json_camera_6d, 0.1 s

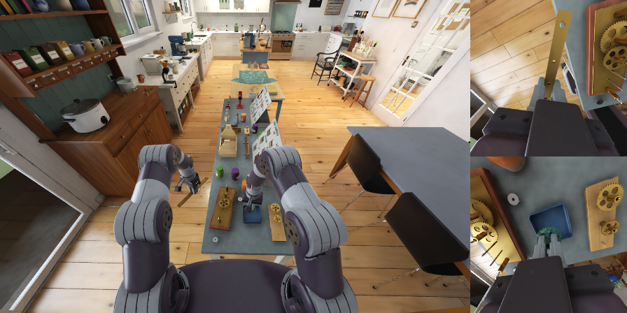R 85 266 831, 0 72 69, 99 12 -11, 11. L -231 189 872, 0 72 70, 83 39 -40, 18. Base. Camera 868, 0 -72 -70
{"right": {"position": [0.085, 0.266, 0.831], "rotation": [0.164, -0.684, 0.711, 0.987, 0.117, -0.114], "gripper": 0.011}, "left": {"position": [-0.231, 0.189, 0.872], "rotation": [0.554, -0.579, 0.599, 0.833, 0.387, -0.396], "gripper": 0.018}, "base": [0.000, 0.000, 0.000]}

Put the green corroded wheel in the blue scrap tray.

{"right": {"position": [0.092, 0.285, 0.847], "rotation": [0.163, -0.688, 0.707, 0.987, 0.115, -0.116], "gripper": 0.006}, "left": {"position": [-0.231, 0.188, 0.872], "rotation": [0.554, -0.579, 0.598, 0.833, 0.386, -0.397], "gripper": 0.007}, "base": [0.000, 0.000, 0.000]}
